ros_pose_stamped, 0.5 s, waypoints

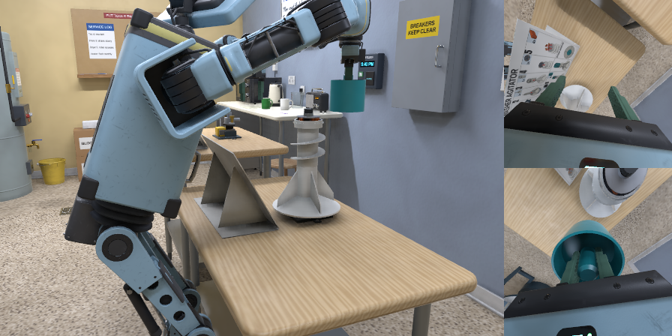R 559 -107 447, 0 0 -100, 52 85 0, 27. L 420 353 400, 0 0 -100, 95 31 0, 80. Base. Camera -125 -1123 494, 34 91 -24, 94 -35 -1
right_pose: {position: {x: 0.5589, y: -0.1071, z: 0.4471}, orientation: {x: -0.272, y: -0.962, z: 0.001, w: 0.001}}
right_gripper: {position: 0.0274}
left_pose: {position: {x: 0.4205, y: 0.3530, z: 0.4003}, orientation: {x: -0.587, y: -0.810, z: -0.001, w: 0.001}}
left_gripper: {position: 0.0799}
base: {forward: 0.0000, left: 0.0000, turn_left: 0.000}

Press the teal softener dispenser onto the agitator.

right_pose: {position: {x: 0.5103, y: 0.0432, z: 0.4517}, orientation: {x: -0.272, y: -0.962, z: 0.000, w: 0.002}}
right_gripper: {position: 0.0004}
left_pose: {position: {x: 0.4206, y: 0.3530, z: 0.4002}, orientation: {x: -0.587, y: -0.810, z: -0.001, w: 0.001}}
